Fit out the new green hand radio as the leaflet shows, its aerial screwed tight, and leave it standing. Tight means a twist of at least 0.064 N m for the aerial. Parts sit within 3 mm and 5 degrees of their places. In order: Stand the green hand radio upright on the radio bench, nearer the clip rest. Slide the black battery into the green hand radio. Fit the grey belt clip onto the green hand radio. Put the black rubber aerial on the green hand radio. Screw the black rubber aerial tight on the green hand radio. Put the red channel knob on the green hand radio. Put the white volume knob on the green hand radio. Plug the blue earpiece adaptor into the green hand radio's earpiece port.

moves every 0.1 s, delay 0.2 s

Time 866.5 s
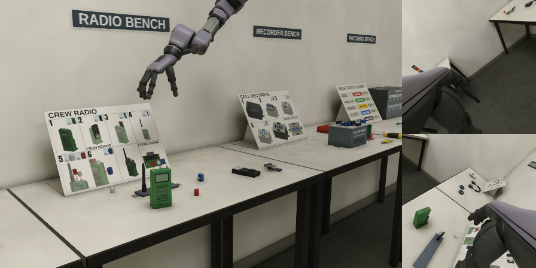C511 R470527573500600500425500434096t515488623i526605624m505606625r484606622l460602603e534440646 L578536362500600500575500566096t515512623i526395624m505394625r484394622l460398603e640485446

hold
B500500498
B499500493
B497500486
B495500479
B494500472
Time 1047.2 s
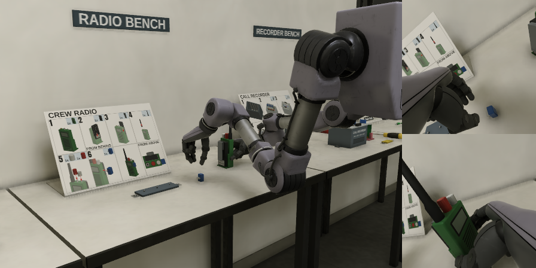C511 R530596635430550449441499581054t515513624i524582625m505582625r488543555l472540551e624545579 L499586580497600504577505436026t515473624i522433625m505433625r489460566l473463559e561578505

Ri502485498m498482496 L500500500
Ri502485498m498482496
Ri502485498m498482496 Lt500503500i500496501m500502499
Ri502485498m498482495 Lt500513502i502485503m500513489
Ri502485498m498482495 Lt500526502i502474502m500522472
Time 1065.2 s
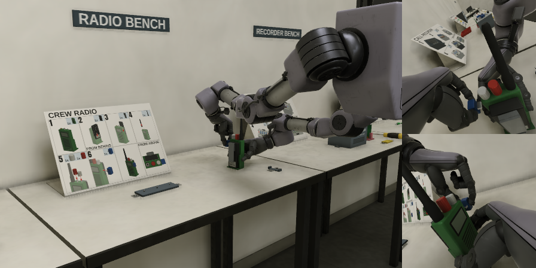C511 R540597631438550440430499571054t516513624i524582626m505581625r488543555l472540551e629553577 L529583641509600502448507415004t515467624i521442625m505455563r488457555l472460550e549537551

Ri502484498m498482496 L502501497500498499500
R501504499i502485498m498483496 L503501497500498498500
Ri502485498m498483496 L503501496
R501503499i502485498m498483496 L504501495500499500500
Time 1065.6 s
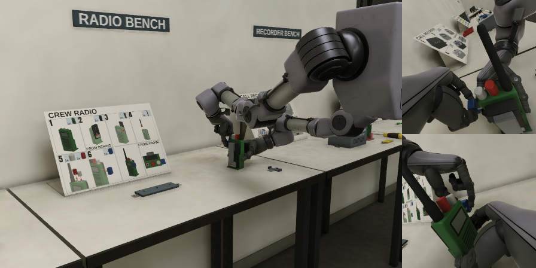C511 R540597631438550440430499571054t516513624i524582625m505581625r488543555l472540551e629553577 L530583640511599503451508413004t515467624i521442625m505455563r488457555l472460550e550540550

Ri502485498m498483496 L503500496500498500500
Ri502485498m498483496 L503500497500498500500
Ri502485498m498483496 L504500496500497500500
Ri502485499m498483496 L505501495
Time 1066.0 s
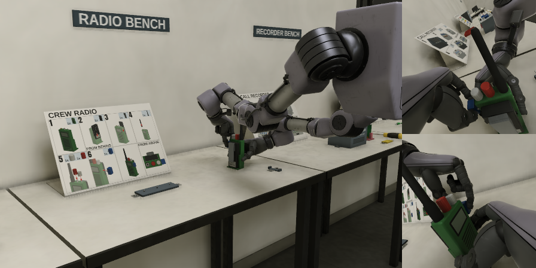C511 R540597631438550439430499571054t516512624i524581625m505581625r488543555l472540551e629553577 L531583639511599503453508412004t514467624i521441625m505455563r488457555l472460550e551544548

Ri502485499m498483496 L506502494499498499500
Ri502486499m498483496
Ri502486498m498484496
Ri502487498m498485496 L502502500499503500500
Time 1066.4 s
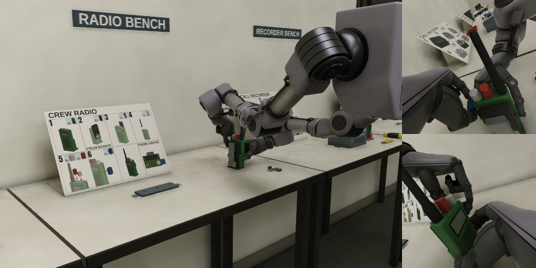C511 R540596631438550439430499571054t516511624i524580626m505580625r488543555l472540551e630553576 L532583638511599504456508411004t513467624i521441625m505455563r488457555l472460550e553546547

R500504499500500499500i503487498m498485496 L501502501500505500500
Ri502487498m498485496 L500501501500505500500
R500503499t501536491i502487498m498485496
Rt501536492i502487499m498485497
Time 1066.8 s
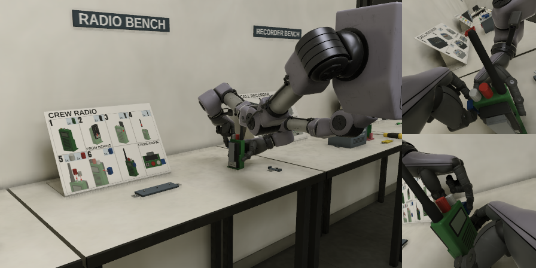C511 R540597631438550440430499571054t516511624i524581625m505580625r488543555l472540551e629553577 L532583639511599503451508413004t514467624i521441625m505455563r488457555l472460550e552544548

Ri502487499m498485497
Ri502486499m498484497
Rt500527495i501490499m498488497 Lt506479492i498520491
Rt500509499i501497499m499496499 Lt502493498i499507498
R500502499t500499500i500501500m500501500 Lt500501500i500499500
hold
R501501499i500501500m500501500
Rt499500500i500501500 L500500500500501500500t501500500i500500499
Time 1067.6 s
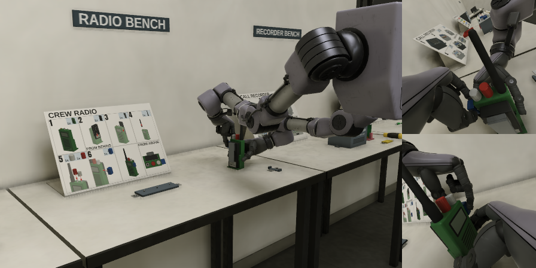C511 R540597631438550440430499571058t516509624i524582625m505582625r488543555l472540551e629553577 L532583639511599503451508413006t513469624i522440626m505455563r488457555l472460550e552544548

R500499500t500498500i500503500m500503500 L500499500t500503500i500498500
Rt500493500i501506500m500507500r500499503l500499502 L499492501500500500500t501507500i501493500m500501503r500501503l500501503
R499498501t500492500i501508500m500510500r500499505l501498505 L497483501500498500500t501508500i501491500m500501506r500501505l501502505
R498497502t499492500i501510500m500510500r500499506l501498506 L489472501498495499500t501505500i500494500m500500506r500501506l501503506
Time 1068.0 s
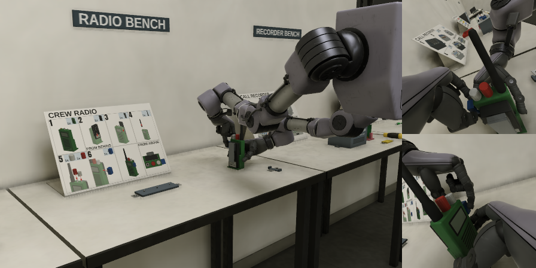C511 R540597631438550440430499571062t516508624i524585625m505584625r488543556l472540551e629553577 L532583638511599503450508414009t514471624i522438625m505455563r488457555l472460550e551543548

R497495503t499492500i501510500m500510500r500499506l500499505 L481465499496490498500t501501500i500498500m500500506r500501506l500501505
R496491504499500501500t499491500i501507501m500510501r500499505l500500504 L476461492493483494500m500500506r500501505l500500504
R497487503498500502500t500493500i501507500l500500502 L477466481491478489500r500501504
R501481502496501503500m500503500r500499502 L485491467495478481500
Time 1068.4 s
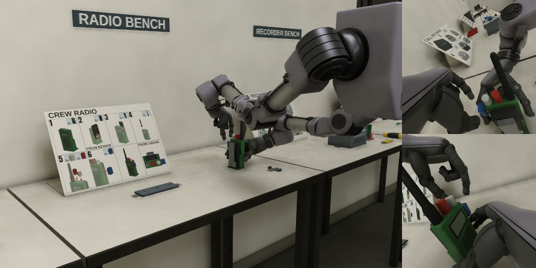C511 R539595631438550439430499571086t515497624i525598625m505598625r489541563l473538558e629552578 L527571638513599500459506409018t515476624i522431625m505456571r489459563l473462557e548540550

R503478501495502504500i500501500 L493518458501481476500
R504480499495501504500 L491529456506483476500
R503485499496501503500 L485524463508484479500
R500491501 L484514476508488485500
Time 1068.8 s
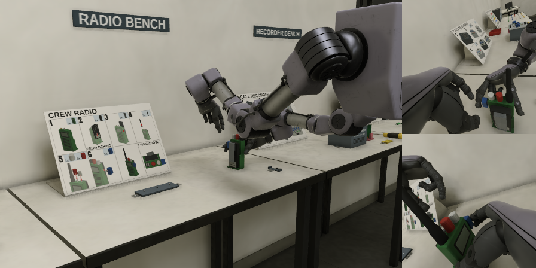C511 R539587632435544438431500572096t515492624i526602626m505602626r489540566l473538559e630554577 L522569625539592504490508401018t515476624i522431625m505456574r489460566l473462559e541555533

L488507485505492491500
R500499501 L494503493502496495500
hold
hold
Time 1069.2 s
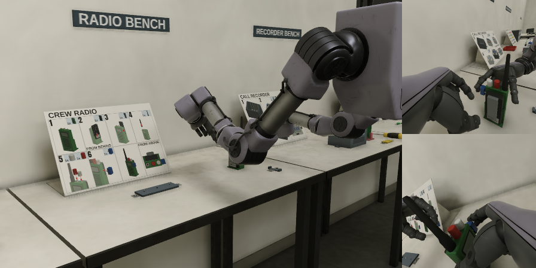C511 R539584632434541437431501573096t515491624i526602626m505602625r489540566l473538559e630554576 L517574616553583519508517402018t515476624i522431625m505456574r489460566l473462559e536563519

hold
L505502500502497497500t500503500i500498500
L510504500503493493500t500506500i501494500
L514507500502488487500t500509500i501491500
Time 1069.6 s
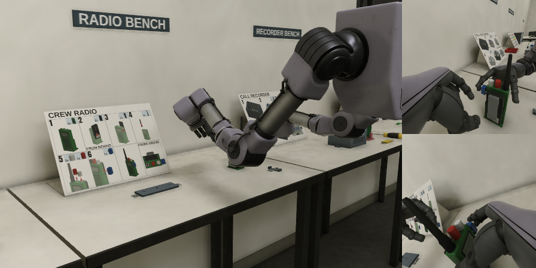C511 R539584632434541437431500573096t515491624i526602626m505602625r489540566l473538559e630554576 L517574616554582519509518402018t515476624i522431625m505456574r489460566l473462559e536563519

L514508500502483482500t500511500i501490500
L512509501502479478500t500510500i501491500
L510511500501476475500
L508511500500476473500i500497500
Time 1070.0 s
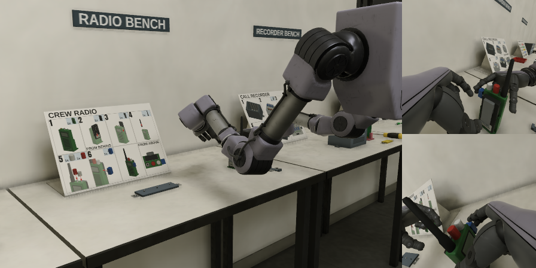C511 R539584633434541437431500573096t515491624i526602626m505602625r489540566l473538559e630554576 L522576617564569534531517406034t515487624i523420625m505456574r489460566l473462559e543570511

L508511501501476473500
L511513504501477474500
L515514507501481478500
L518515512501488486500
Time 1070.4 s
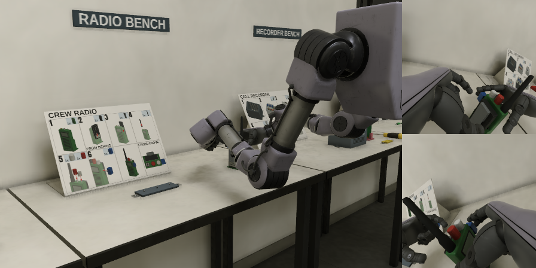C511 R539584632434541437431500573096t515491624i526602626m505602625r489540566l473538559e630554576 L526579618570543557564499423041t515492624i524416625m505456574r489460566l473462559e554577504

L518515515
L514512514500499499500
L510509511
L506505506
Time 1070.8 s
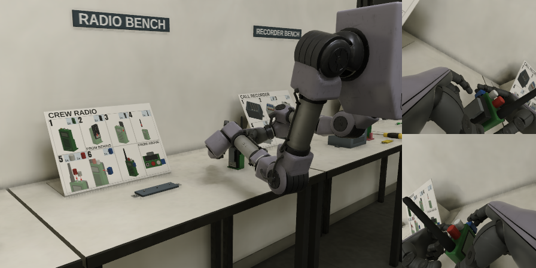C511 R540584632434541437431500573096t515491624i526602626m505602625r489540566l473538559e630554576 L533585623567531567573488433041t515492624i524416625m505456574r489460566l473462559e565578507

hold
hold
hold
Lt500496500i500504500
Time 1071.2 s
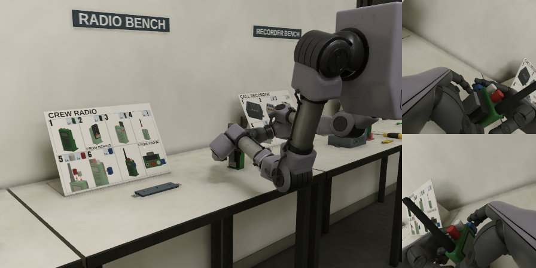C511 R539584632434541437431500573096t515491624i526602626m505602625r489540566l473538559e630554576 L535587625567531567573488433041t515492624i524416625m505456574r489460566l473462559e566577508

Lt500494500i499506500
hold
Li500505500
Lt500498500i500505500
Lt500498500i500505500
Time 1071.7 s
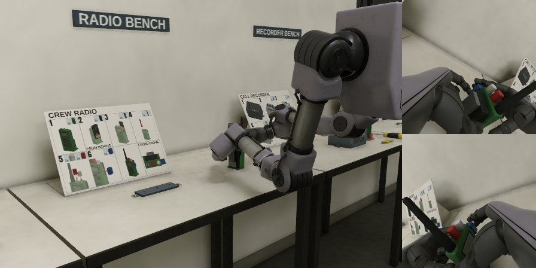C511 R539584632434541437431500573096t515491624i526602626m505602625r489540566l473538559e630554576 L535587625567531567573488433033t515486624i523422625m505456574r489460566l473462559e566577508

Lt500497500i500499500
Lt500496500i500499500
Lt500496500
Lt500495499i499506499
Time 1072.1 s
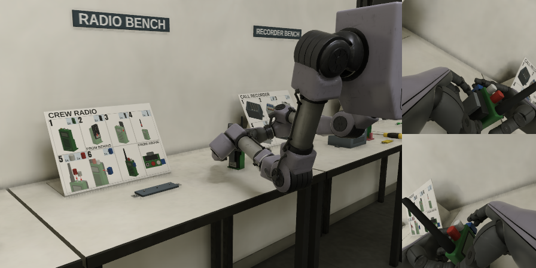C511 R540584632434541437431500573096t515491624i526602626m505602625r489540566l473538559e630554576 L535587625567531567573488433029t515483624i523424626m505456574r489460566l473462559e566577508

R500500500 Lt501483497i499518496m500500498r500500498l500500498
Lt502473493i498528492m500500497r500500497
Lt503470492i498529491m500500497r500500497l500500497
Lt503469491i497530490m500500497r500500497
Lt504469491m500500497r500500497l500500498
Lm500500497r500500497l500500498
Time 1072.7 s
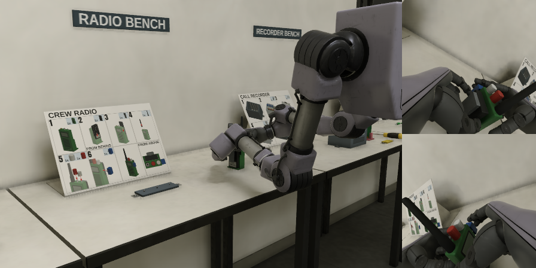C511 R540584632434541437431500573096t515491624i526602626m505602625r489540566l473538559e630554576 L535587625567531567573488433025t514481624i523427625m505456570r489460562l473462556e566577508

Lm500500497r500500497l500500498
Rt500504500i500498500m500497500
R500501502t500506500i500496500m500495500 Lm500500497r500499497l500499498
Rt500505500i500496500
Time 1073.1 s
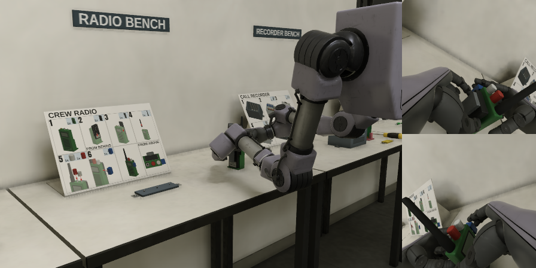C511 R540584632434541437431500573094t515493624i525601626m505602625r489540566l473538559e630554576 L535587625567531567573488433024t514481624i523427625m505456566r489460559l473462554e566577508

Rt500505500i500496500m500495500
Rt500506500i500496500m500495500 Lm500499498r500499499l500499499
Ri500496500m500495500
Rt500505500i500497500m500495500
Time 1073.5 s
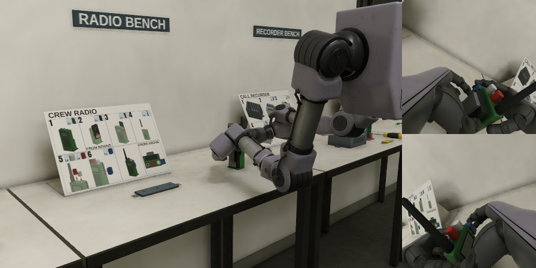C511 R540584633434541437431500573080t515500624i525595626m505595625r489540566l473538559e630554577 L535587625567531567573488433025t514481624i523427625m505456564r488458556l473461552e566577508

R500500500500499501500t499500500i500496500m500500499
Rt500504501i500500499m500499500
Rt500515501i500495501m500494500r500501498l500500499
Rt501528499i499489501m500487500r500500497l500500497
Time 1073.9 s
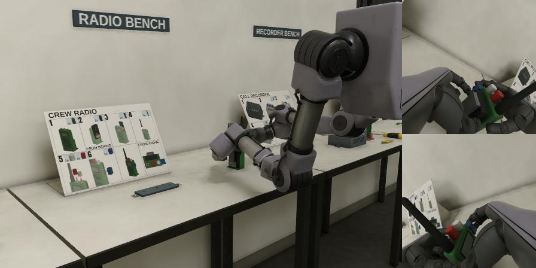C511 R540584633434540437431500572077t515501624i525593625m505594625r489540566l473538559e630553577 L535587625567531567573488433025t514481624i523427625m505455563r488458556l472460552e566577508

R500500500t502536496i499483501m500483498r500500497
Rm500483498r500500497l500500498
Rt502535495i499485500m500485498r500500497l500500498
Rr500500497l500500498
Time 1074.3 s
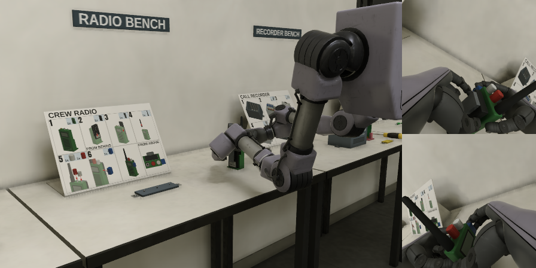C511 R540584633434540436431500572069t515505625i524590626m505590625r489540562l473538556e630553577 L535587625567531567573488433025t514480624i523426625m505455563r488458556l472460552e566577508

Rr500500497l500500498
R500500500r500501497l500501498
Rl500501498
Rr500501498l500501498
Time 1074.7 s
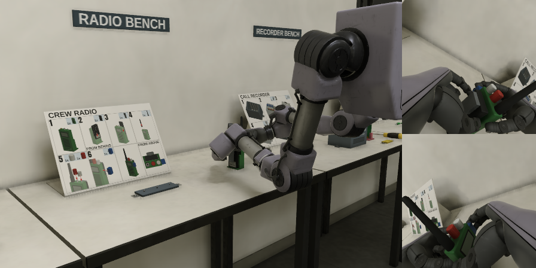C511 R540584633434540436431500572069t515506625i524590626m505590625r488540558l473538554e630553577 L535587625567531567573488433025t514480624i523426625m505455563r488458556l472460552e566577508

Rm500484498r500501499
R500500500r500501499l500501499
Rr500501499
Rr500501499l500501499
hold
Rt501531496i499486500m500486498 Lt504473493i498528491r500499500l500499499
Rt500514499i500494500m500494499 Lt502487498i499513497
R499500501t500499500i500501500m500500501 L500500499t500501500i500500501r500501500l500501500
Rm500501500 Li500499500r500501500l500501501
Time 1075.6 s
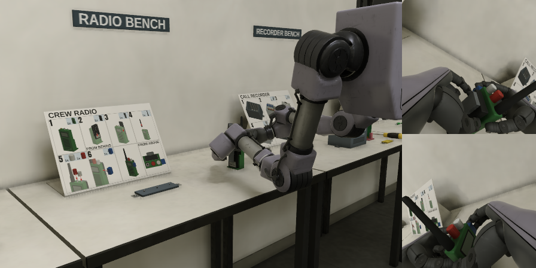C511 R540584633434540437431500572070t515505625i524590626m505590625r488543556l472540551e630554577 L535587625567531567573488433025t514480624i523426625m505455563r488457556l472460551e566577508

R500500501i500501500
Rt500501500i500501500m500501499 L500500500501500501500t500501500i500500499
R501500500500501499500t500500501i500502500m500502500 Lt500502500i500499500
Rt500495500i501506500m500506500r500499502l500499502 Lt500507500i500496500m500500502r500500502l500500501
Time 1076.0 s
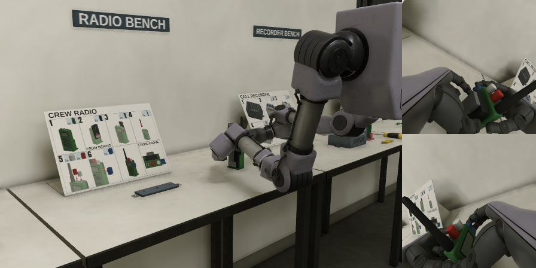C511 R540584633434540437431500572074t515502625i525591626m505591625r488543556l472540551e630553577 L535587625567531568573489433028t514482624i523423626m505455563r488458556l472461552e566578508

R500500500t500491499i501506500m500508500r500499505l500499504 L499499499t500509500i501491500m500501506r500501505l500501504
R503498503t500493499i501506500r500499505l500499504 L496498496t501510500i501490500m500502507r500502506l500501505
R507495507500499501500i500502500r500499505l500499505 L491496492499500499500i501494500m500501507r500502506l500501505
R514490514501499501500r500499505l500499504 L484491484t500503500i500499500m500500505r500501505
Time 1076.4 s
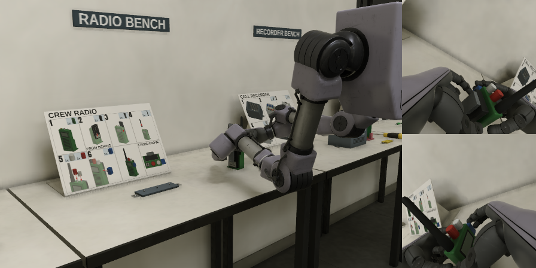C511 R540584633434541437431501573089t515495624i525599626m505599625r488542560l473539554e631554577 L534586625567531568573489433041t515491624i524415626m505457568r489459561l473461555e566578507

R519485519r500499504l500499504 L477484478l500501502
R521481521i500500499r500499503 L474480475m500500502
R521480520 L475478475l500500501
R517483516 L481481480m500500501
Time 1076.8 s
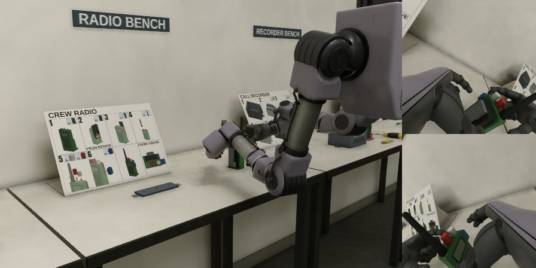C511 R547578640434541437431499572090t515494624i525599626m505600625r489540565l473538559e635552582 L526581616567531567573488433044t515494624i524414626m505457573r489460565l473463559e557579500

R513488512 L486486486
R507494506 L493493493
L497497497
hold
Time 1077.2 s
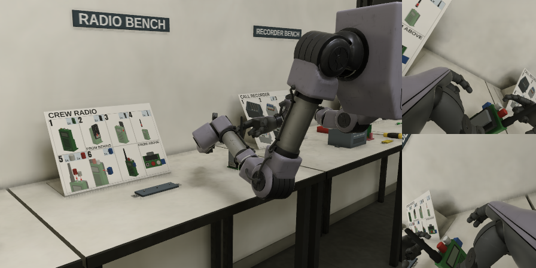C511 R553573645434541437431499572090t515494624i525599625m505600625r489540566l473538559e638551585 L520575610567531567573488433044t515494624i524414626m505457574r489460565l473462559e550578494

hold
hold
R500500501
hold
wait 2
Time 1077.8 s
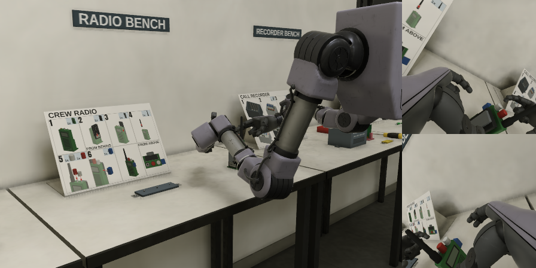C511 R553573645434541437431499572090t515494624i525599625m505600625r489540566l473538559e638551586 L520575610567531567573488433044t515494624i524414626m505457574r489460565l473462559e549578494

hold
hold
hold
hold
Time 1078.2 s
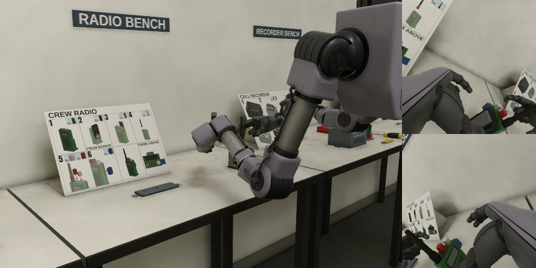C511 R553573646434541437431499572090t515494624i525599625m505600625r489540566l473538559e638551586 L520575610567531567573488433044t515494624i524414626m505457574r489460565l473462559e549578494

hold
hold
hold
hold
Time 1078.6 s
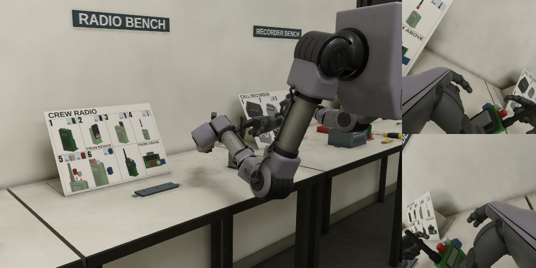C511 R553573646434541437431499572090t515494624i525599625m505600625r489540566l473538559e638551586 L520575610567531567573488433044t515494624i524414626m505457574r489460565l473462559e549578494

done
